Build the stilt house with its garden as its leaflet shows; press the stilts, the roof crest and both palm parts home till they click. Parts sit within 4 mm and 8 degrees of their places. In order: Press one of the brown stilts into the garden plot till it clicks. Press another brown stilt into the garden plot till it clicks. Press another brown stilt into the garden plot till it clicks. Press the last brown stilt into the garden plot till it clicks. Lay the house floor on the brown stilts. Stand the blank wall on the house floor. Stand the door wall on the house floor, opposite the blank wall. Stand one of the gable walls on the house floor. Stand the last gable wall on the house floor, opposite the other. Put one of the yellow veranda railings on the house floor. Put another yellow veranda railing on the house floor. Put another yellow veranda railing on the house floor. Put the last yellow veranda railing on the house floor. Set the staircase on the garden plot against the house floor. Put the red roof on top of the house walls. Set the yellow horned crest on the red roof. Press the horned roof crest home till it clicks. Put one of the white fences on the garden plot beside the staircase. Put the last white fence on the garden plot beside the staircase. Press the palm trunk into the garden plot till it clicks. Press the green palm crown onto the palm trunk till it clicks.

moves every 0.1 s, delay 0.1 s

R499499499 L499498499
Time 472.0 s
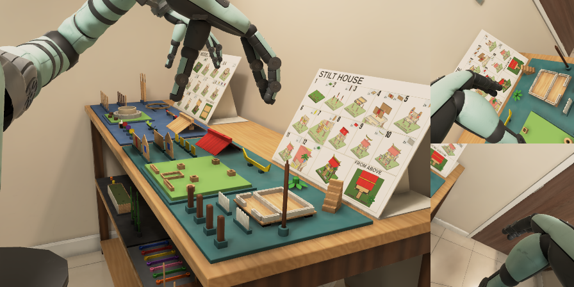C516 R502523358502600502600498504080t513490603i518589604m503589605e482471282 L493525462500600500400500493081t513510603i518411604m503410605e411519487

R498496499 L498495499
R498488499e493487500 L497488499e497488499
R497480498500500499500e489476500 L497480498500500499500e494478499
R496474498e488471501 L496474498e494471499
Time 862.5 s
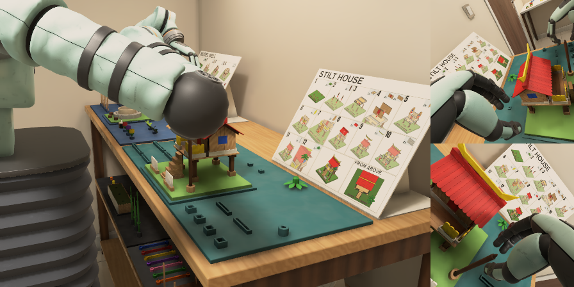C516 R487558462504600504592494539023t513521605i520558605m506557605e495530385 L483542534495595469411510545030t512482605i518439605m504440606e399535569

R509489493
R513494489500499500500
R519497485500497500500
R523499483500495500500
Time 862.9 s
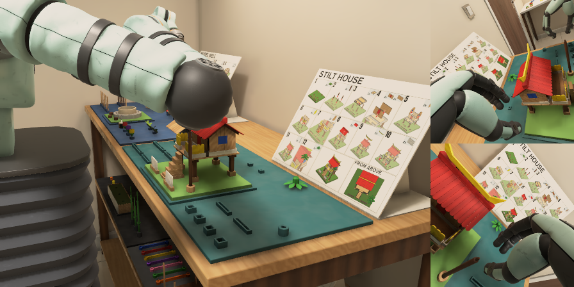C516 R491554459504600504592495540023t513521605i520558605m506557605e495526381 L483542534495595469411510545030t512482605i518439605m504440606e399535569

R525500482500494500500
R526501484500492499500t500499500m500501500
R526502490500491499500
R526504497500490500500i500501500
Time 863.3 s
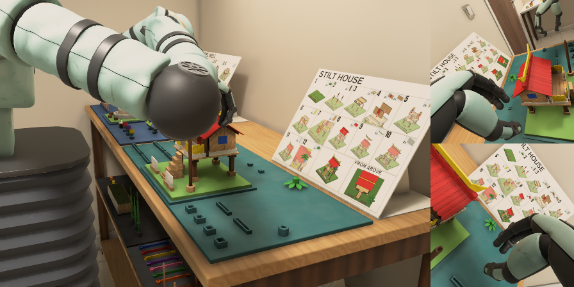C516 R502554452503600504587495548024t513521605i520558605m506558605e491526367 L483542534495595469411510545030t512482605i518439605m504440606e399535569

R527507504500490500500t500499500
R528509509500489499500t500499500i500501500m500501500
R529510512501489499500
R530512514501489499500t500499500i500501500m500501500e501511514
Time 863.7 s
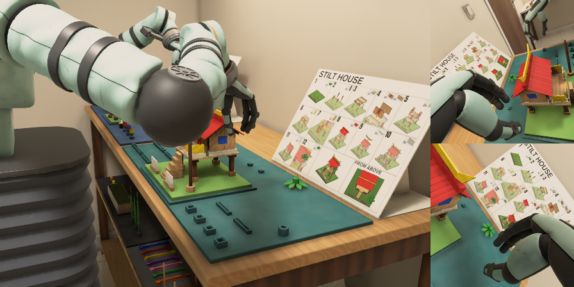C516 R515558453503600504579495562025t513520605i520559605m506559605e489527365 L483542534495595469411510545030t512482605i518439605m504440606e399535569

R531513515500489499500t500499500
R531512515500490500500t500498500i500501500m500501500
R530512514501491500500i500501500
R528513515501492499500i500501500m500502500
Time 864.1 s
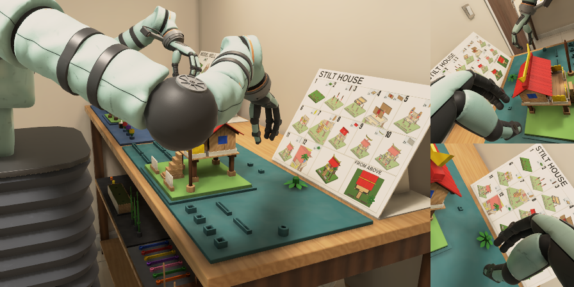C516 R529563459502600505568496574028t512519605i520560605m506560605e491530372 L483542534495595469411510545030t512482605i518439605m504440606e399535569

R527515517500493499500i500501500
R524517519500494499500t500499500i500501500
R521519522i500501500
R518520523500499499500t500498500i500501500m500501500
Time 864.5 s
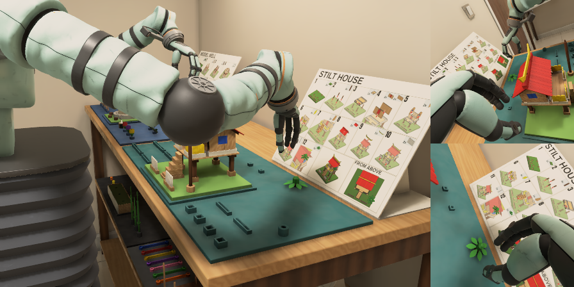C516 R544572467501600505559495581030t512518605i520561605m506562605e493533386 L483542534495595469411510545030t512482605i518439605m504440606e399535569

R514520522i500501500
R510521518i500501500
R506522514
R503521509
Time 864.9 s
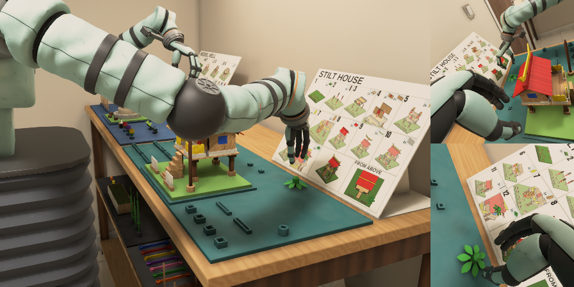C516 R550582476501600505558495581033t512516605i520562605m506562605e493535399 L483542534495595469411510545030t512482605i518439605m504440606e399535569

R500520504
R498518501
R498514500
R498510500
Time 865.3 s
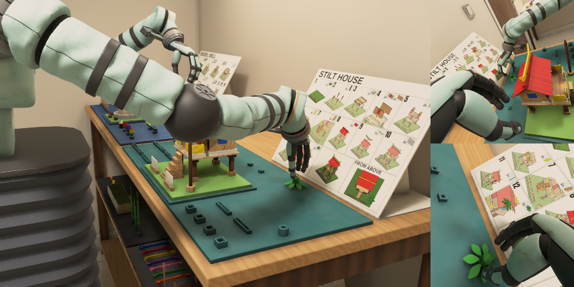C516 R551590478502600505558495581033t512516605i520562605m506562605e492537402 L483542534495595469411510545030t512482605i518439605m504440606e399535569

R498507500
R499504499
hold
hold
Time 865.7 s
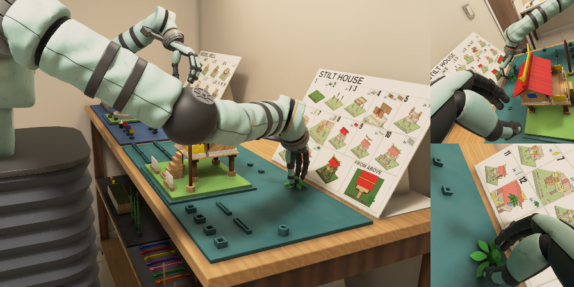C516 R551594478502600505558495581033t512516605i520562605m506562605e491538403 L483542534495595469411510545030t512482605i518439605m504440606e399535569

hold
Rt501502500m500499500
R498498500t501506499i500498500m499497499
Rt500503500m500498500
Rt500503500i500495500m500496500
Ri500499500m500499500
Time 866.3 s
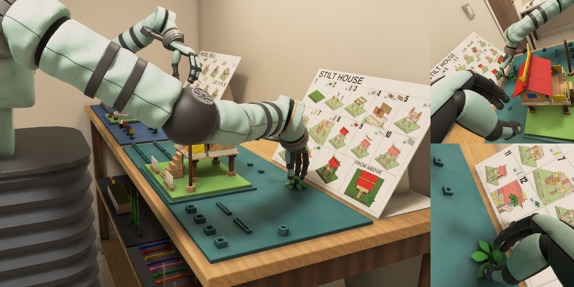C516 R551594478502600505558495581028t513520604i520561605m505560605e491538403 L483542534495595469411510545030t512482605i518439605m504440606e399535569

Rt500507499i500497500m500497499
Rt500501500i500499500m500499500
Rt500503500i500497500m500498500
Rt500499500
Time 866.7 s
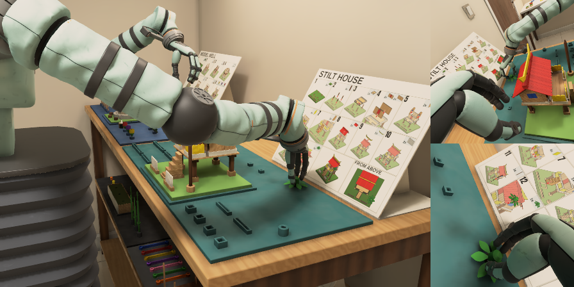C516 R551594478502600505558495581021t513523604i520557605m506557605e491538403 L483542534495595469411510545030t512482605i518439605m504440606e399535569

Rt500503500i500495500m500496500
Rt500503500i500495500m500496500
Ri500495500m500496500
Rt500503500i500495500m500496500
Rt500503500i500495500m500496500
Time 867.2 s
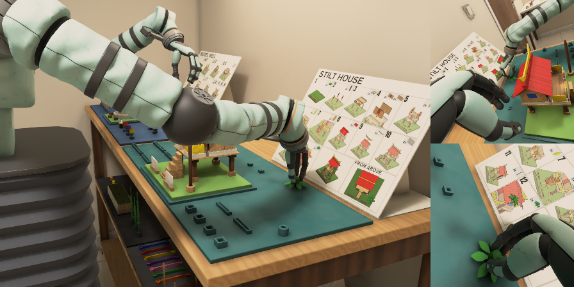C516 R551594478502600505558495581013t513526604i520551605m505553605e491538403 L483542534495595469411510545030t512482605i518439605m504440606e399535569

Rt500499500i500495500m500496500
Rt500502499i500499499m500500499
Rt500507498i499498499m500499499
Rt501508498
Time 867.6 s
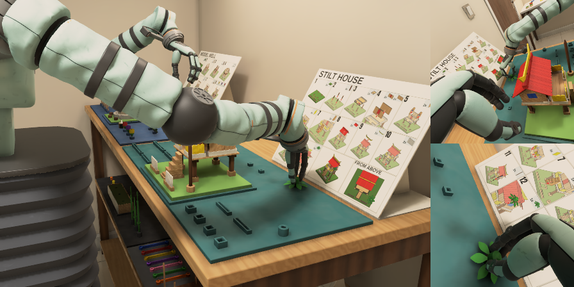C516 R551594478502600505558495581011t513526604i520548605m506551605e491538403 L483542534495595469411510545030t512482605i518439605m504440606e399535569

Rm500498499
Ri499496499m500497499
hold
hold
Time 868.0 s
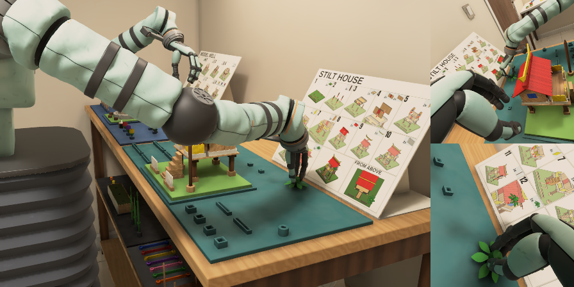C516 R551594478502600505558495581009t513528604i520549606m506551605e491538403 L483542534495595469411510545030t512482605i518439605m504440606e399535569

R499497499
R499495499
R499493499
R499491499
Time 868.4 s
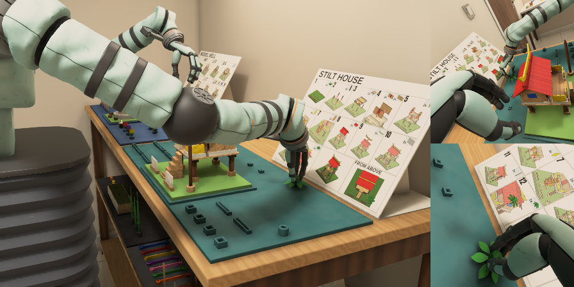C516 R551593478502600505558495581009t513528604i520549606m506551605e491538403 L483542534495595469411510545030t512482605i518439605m504440606e399535569

R499489499
R499487499
R499487499
R499488499
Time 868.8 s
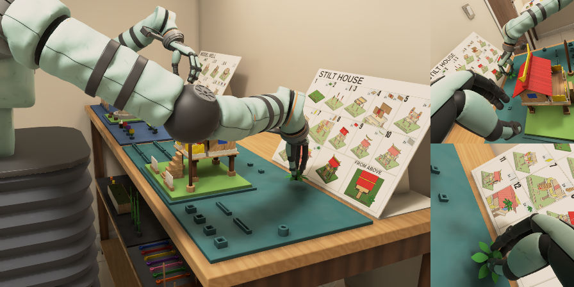C516 R551589478502600505558495581009t513528604i520549606m506551605e492537402 L483542534495595469411510545030t512482605i518439605m504440606e399535569

R499491499
hold
R499498500
hold
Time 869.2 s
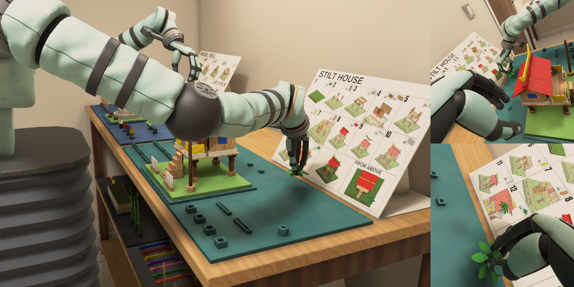C516 R551586478502600505558495581009t513528604i520549606m506551605e492536401 L483542534495595469411510545030t512482605i518439605m504440606e399535569

R499498499
R498494498
R497489496500499500500
R496482495
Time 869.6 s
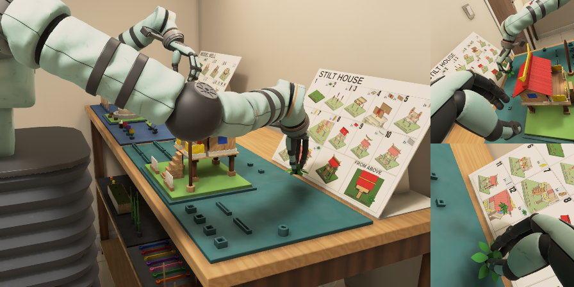C516 R550585477502600505558495582009t513528604i520549606m506551605e493535400 L483542534495595469411510545030t512482605i518439605m504440606e399535569

R496477494501499500500
R494474492501498500500
R491471491500498501500
R487471490500498501500
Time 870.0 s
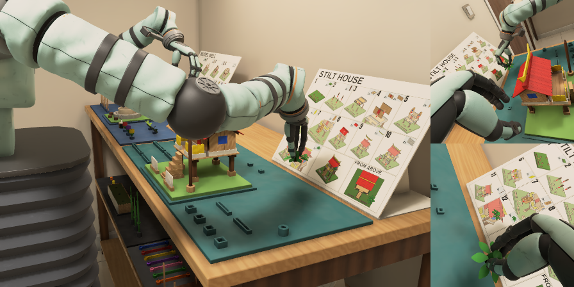C516 R548575475502600506556494583009t513528604i520549606m506551605e494533395 L483542534495595469411510545030t512482605i518439605m504440606e399535569

R484473488500498501500
R481477487500497501500
R478480486501497501500
R475483486501497501500
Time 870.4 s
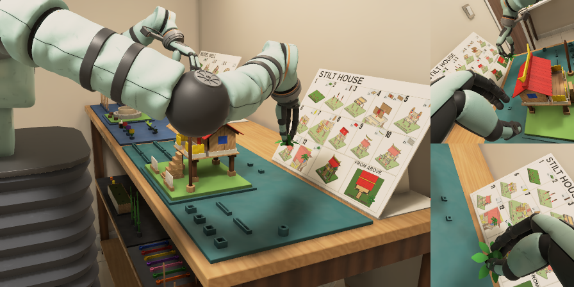C516 R541565470501600506553494584009t513528604i520549606m506551605e495530387 L483542534495595469411510545030t512482605i518439605m504440606e399535569

R473485486500497501500
R472487486500497501500
R472488487500497501500
R472489487500497501500
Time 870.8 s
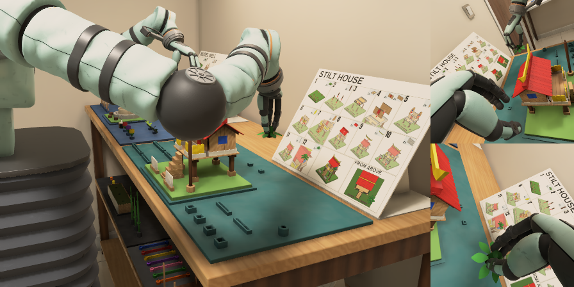C516 R530559464501600507550493587009t513528604i520549606m506551605e493528376 L483542534495595469411510545030t512482605i518439605m504440606e399535569

R473488486501496501500
R472488487501496502500
R471489488500497502500
R470490491500497501500
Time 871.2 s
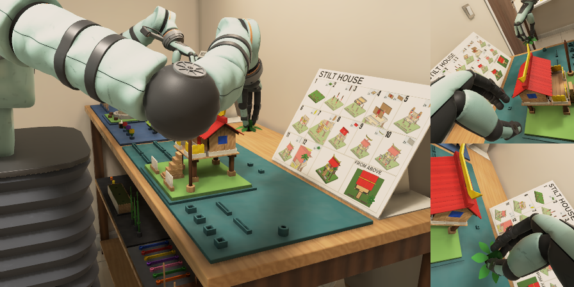C516 R516553458500600508545493589009t513528604i520549606m506551605e490525366 L483542534495595469411510545030t512482605i518439605m504440606e399535569

R469492495500497501500
R469494499500498501500
R469495503500498501500
R470496505501498501500
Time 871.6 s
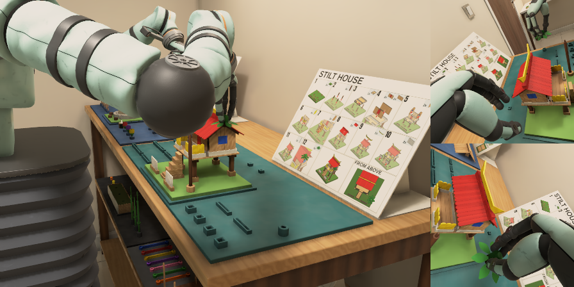C516 R505551457499600508542493590009t513528604i520549606m506551605e489523363 L483542534495595469411510545030t512482605i518439605m504440606e399535569

R472498506500498501500
R475498506500498501500
R478498505e501506508
R482500504
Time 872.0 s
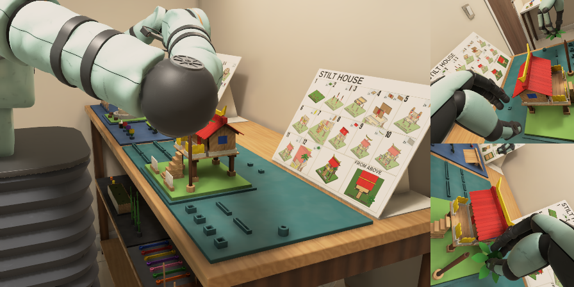C516 R492551461498600508540493591009t513528604i520549606m506551605e490525366 L483542534495595469411510545030t512482605i518439605m504440606e399535568

R486501503
R490502501
R494503501
hold
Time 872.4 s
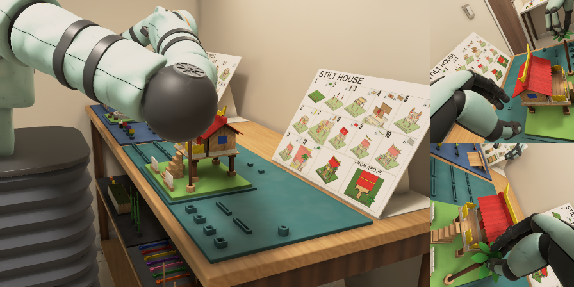C516 R488552462498600508540493591009t513528604i520549606m506551605e490526367 L483542534495595469411510545030t512482605i518439605m504440606e399535568

R498499500
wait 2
R499499498
R499500498501501499500
R499501499
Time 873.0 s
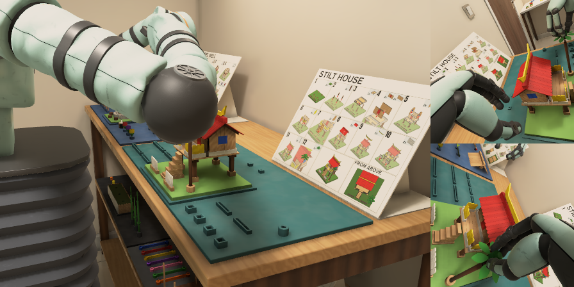C516 R488552462498600509540493591009t513528604i520549606m506551605e490527367 L483542534495595469411510545030t512482605i518439605m504440606e399535568

R499501499
R499501499
R499501499
R499501499
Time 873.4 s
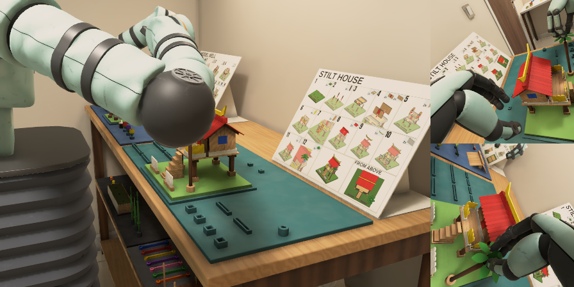C516 R487553462499600509540492591009t513528604i520549606m506551605e489528367 L483542534495595469411510545030t512482605i518439605m504440606e399535568

hold
hold
R499499499
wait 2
R500499500
R500500500
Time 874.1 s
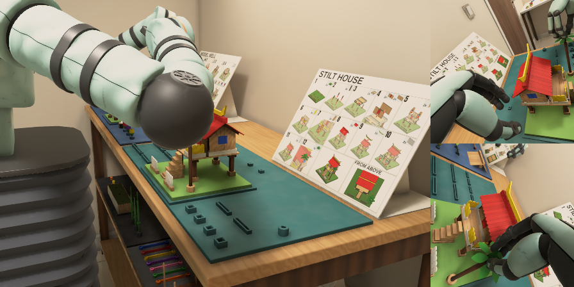C516 R487554461499600509540492591009t513528604i520549606m506551605e489528367 L483542534495595469411510545030t512482605i518439605m504440606e399535568

R499501500
R499501500
hold
R499500499
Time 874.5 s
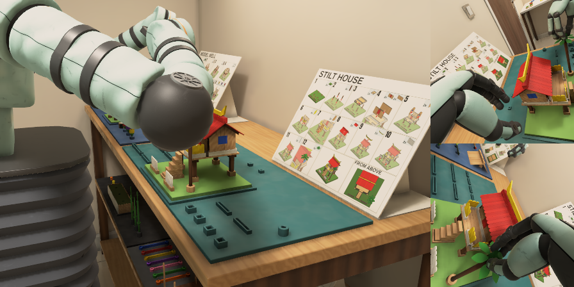C516 R488555462499600509540492591009t513528604i520549606m506551605e489529367 L483542534495595469411510545030t512482605i518439605m504440606e399535568

hold
hold
hold
R499499500t500509498i499495498m499495499
R499500500t501514495i499493497m499493497
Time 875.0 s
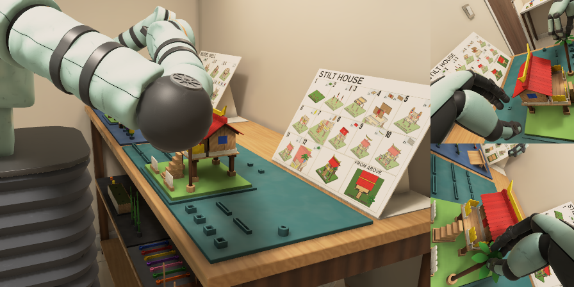C516 R488555462499600509540492591009t513528604i520549606m506551605e489529367 L483542534495595469411510545030t512482605i518439605m504440606e399535568

hold
R499500499t501515495i499492497m500493497
R499501499
hold
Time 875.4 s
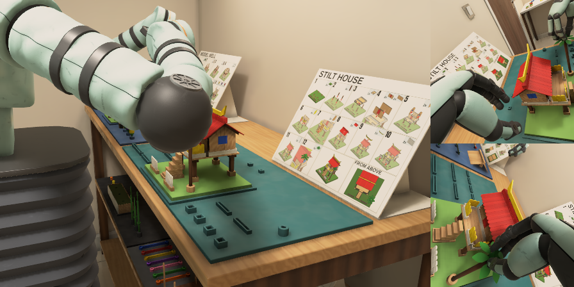C516 R487556462499600509540492591007t513529604i520547605m505550605e489529367 L483542534495595469411510545030t512482605i518439605m504440606e399535568

R500501500
hold
R499501499
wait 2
R500502500
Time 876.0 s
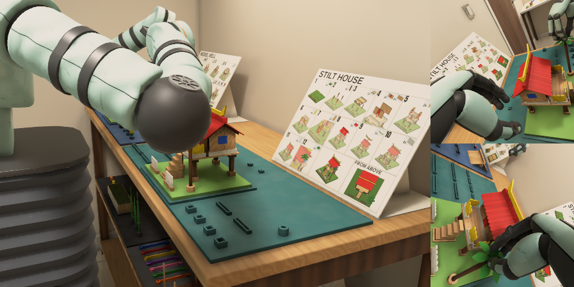C516 R487556462499600509540492591007t513529604i520547605m505550605e489530367 L483542534495595469411510545030t512482605i518439605m504440606e399535568

R500503500
R499504499
hold
R500505500
R500506500
R500507499
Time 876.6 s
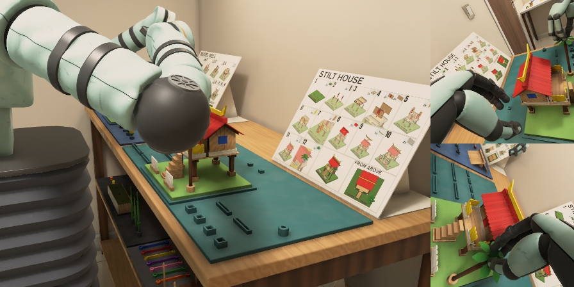C516 R487556462499600509540492591007t513529604i520547605m505550605e489530367 L483542534495595469411510545030t512482605i518439605m504440606e399535568

hold
hold
R500505500
R500503499
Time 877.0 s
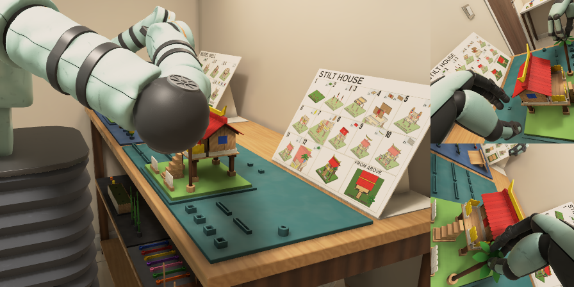C516 R487556462499600509540492591006t513529604i521547605m505550605e489530367 L483542534495595469411510545030t512482605i518439605m504440606e399535568

R500501499
R499500500
hold
hold
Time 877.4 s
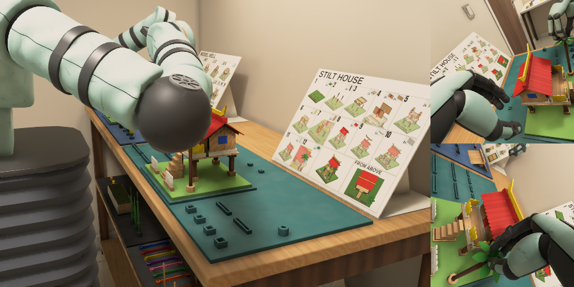C516 R487556462499600509540492591007t513529604i521547605m505550605e489529367 L483542534495595469411510545030t512482605i518439605m504440606e399535568

Rt501513496i498495498m500494498
Rt501509497i498496499m500495498
R499499499t501507498i499497499m500496499
R499498499t501505499i499498499m500497499
Rt500504499
R499497500t500504499m500498499
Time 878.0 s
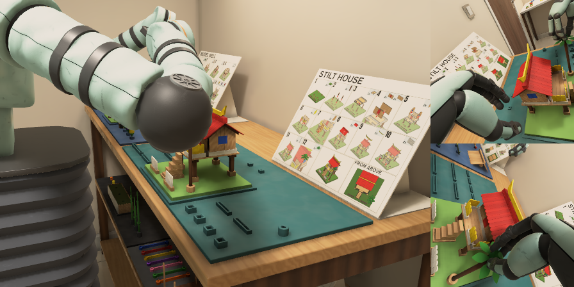C516 R487556462499600509540492591008t513528604i520548605m505551605e489529367 L483542534495595469411510545030t512482605i518439605m504440606e399535568

Rt500503499i500498499
R499497499i500498500
R499496499t500503499i500499500
Rm500499500
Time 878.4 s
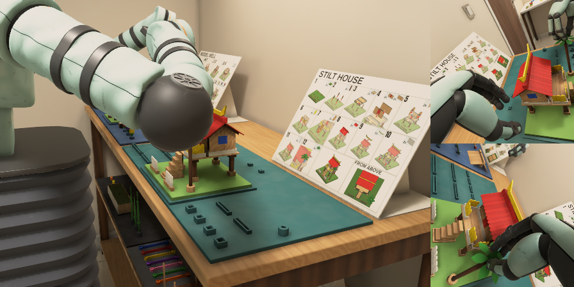C516 R487555462499600509540492591010t513527604i520548605m506551605e489529367 L483542534495595469411510545030t512482605i518439605m504440606e399534568

hold
Rt500502500
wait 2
R499497499t500501500i500499500
R499496499m500499500
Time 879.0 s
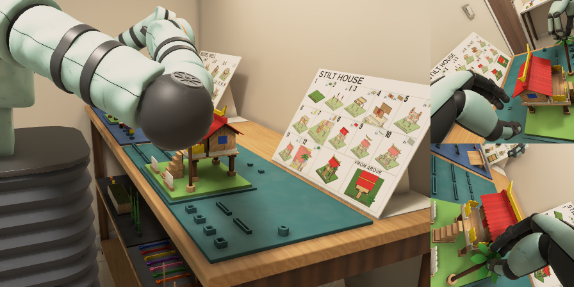C516 R487555462499600509540492591010t513527605i520549605m506551606e489528367 L483542534495595469411510545030t512482605i518439605m504440606e399534568

R500494500t500500499i500501500m500501500
R500492499t500499500i500502500m500502500
R499491499t500497500i500503500m500503500
R499490498i500505500 L499498500t500502500i500498500m500498500
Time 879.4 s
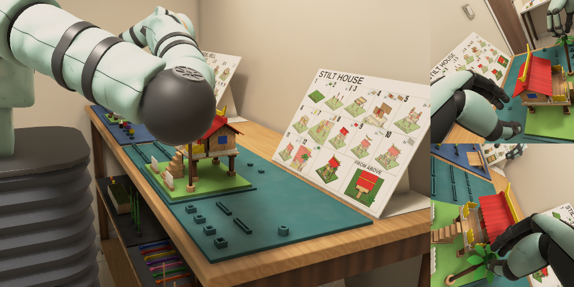C516 R488552461499600509540492591012t513526604i520550606m506553606e490527367 L483542534495595469411510545030t512482605i518439605m504440606e399534568

R501490495t500492500i500509500m500506500 L496495501t500505500i500495500m500495500
R504492492499501500500t500498500i500503500m500501500 L494491503t500502500i500499500m500498500
R507491488498502500500t500494500i500506500m500505500 L491487505t500506500i500495500m500494500
R509488484498503501500t500498500i500502500m500502500 L488484507t500501500i500499500m500498500
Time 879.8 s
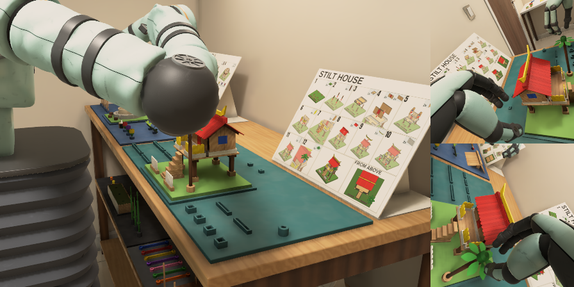C516 R490548458499600508542493591023t512521605i520556606m506557606e491522364 L481539536495595469411510545037t512486605i518436605m504436606e397532570

R511485480498504501500t500493500i500507500m500507499 L486482508t500506500i500494500m500494500
R514483476498504501500t500498500i500502500m500501499e495482481 L485481509501501500500t500501500i499499500m500499500
R515483474497504501500t500494500i500506500m500506500 L486482509t500506500i499494500m500494500
R516483473497505501500t500498500i500502500m500502500 L488484508t500502500i500498500m500499500
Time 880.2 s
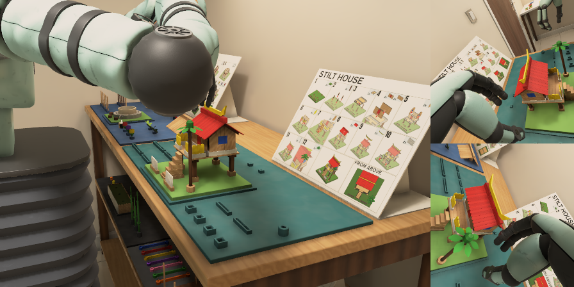C516 R495543450498600505547496588032t512516605i520561606m506561605e489516358 L476533539495595470412510546045t512489605i518432605m504432606e394528573

R517482473497506501500t500493500i500507500m500507500 L490486506t501507500i500493500m500494500
R517483473496506501500t500498500i500502500m500502500 L491489504t501511500i500490500m500490500
R516484473496505501500t500493500i500506500m500506500 L493491503
R516484474496505501500t501498500i500502500m500502500 L496494503500500500500m500494499
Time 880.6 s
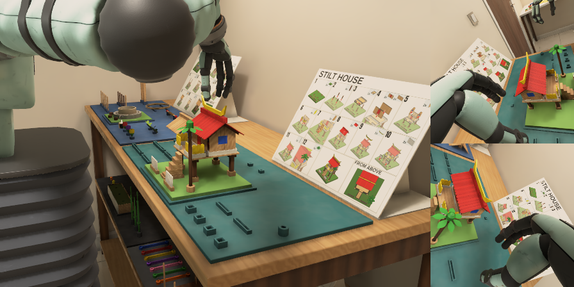C516 R502535438496600501554501584042t512511605i520567606m506567605e485505349 L472527542495595470412510546063t513498605i518422606m504423606e390524576

R514485477497505501500t501493500i500507500m500507500 L498496502
R513487480497504500500t500489500i500511500m500511500
R511489482497504500500i500511500m500511500
R509490484498503501500 L499499499
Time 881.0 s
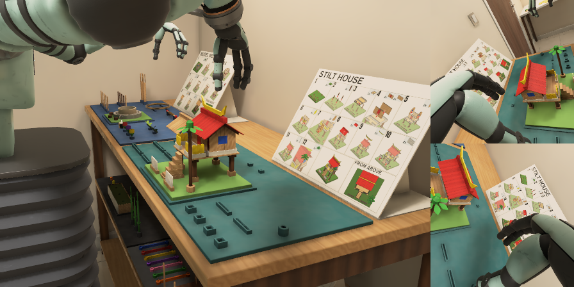C516 R509529427495600496560506580065t512500605i521579606m506578605e479496342 L471526543495595470412510546070t513502605i518420605m504419605e389523576

R507491487498502501500
R505492490
R504494493
R502496494e499501498
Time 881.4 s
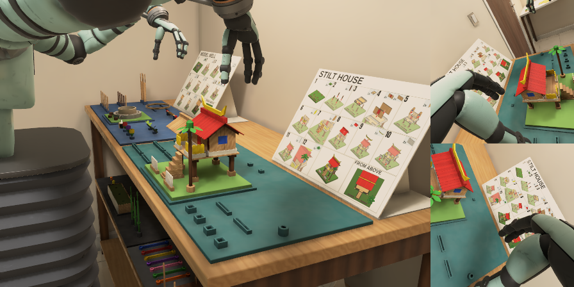C516 R512526422494600495561508579070t512498605i520581606m506581605e476493340 L471526543495595470412509546070t513502605i518420605m504419605e389523576

hold
hold
R499499500
hold
hold
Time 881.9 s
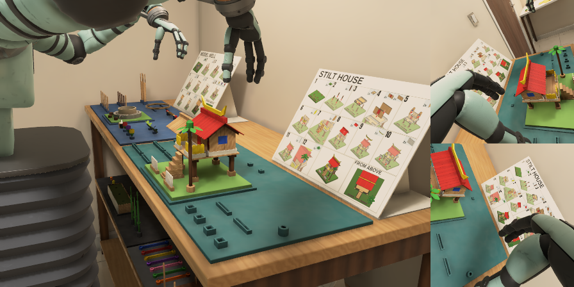C516 R512526422494600494561508579070t512498605i520581606m506581605e476493340 L471526542495595470412510546070t513502605i518420605m504419605e389523576

hold
R499498499 L498498500
L498499501
hold
hold
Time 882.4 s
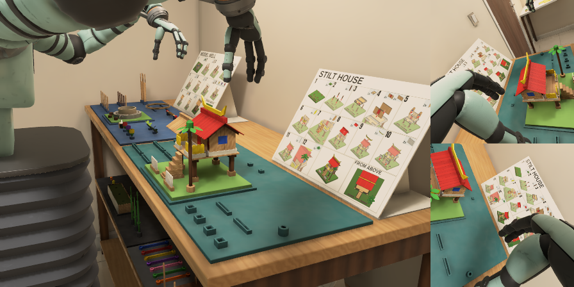C516 R512526422494600494561508579070t512498605i520581606m506581605e476493340 L471526543495595470412509546070t513502605i518420605m504419605e389523576

hold
hold
hold
hold
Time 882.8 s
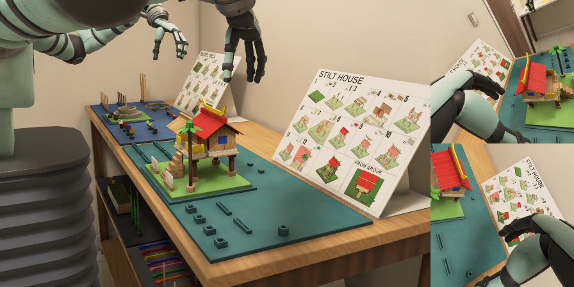C516 R512526422494600494561508579070t512498605i520581606m506581605e476493340 L471527543495595470412509546070t513502605i518420605m504419605e389523576

hold
hold
hold
hold
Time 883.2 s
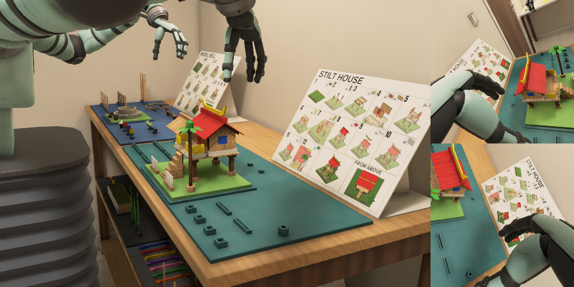C516 R512526422494600494561508579070t512498605i520581606m506581605e476493340 L471527543495595470412509546070t513502605i518420605m504419605e389523576

done
